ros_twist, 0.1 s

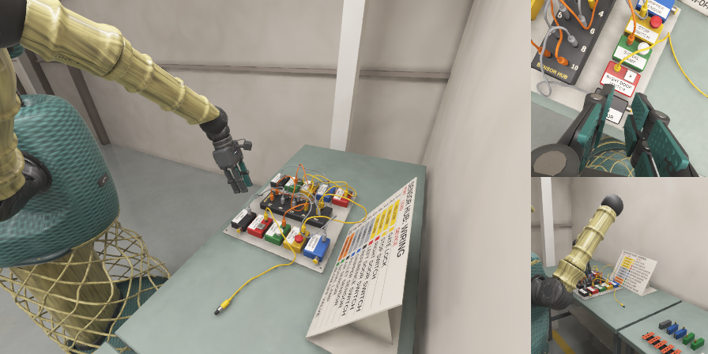R 697 -89 1054, 28 -13 -95, -43 -90 0, 25. Base. Camera 750 -790 1510, 3 85 -52, 100 -7 -5

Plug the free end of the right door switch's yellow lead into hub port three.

twist: {linear: {x: -0.030, y: -0.203, z: 0.020}, angular: {x: 0.28, y: 0.67, z: 0.72}}
gripper: {position: 0.025}
cmd_vel: {linear: {x: 0.000, y: 0.000}, angular: {z: 0.00}}
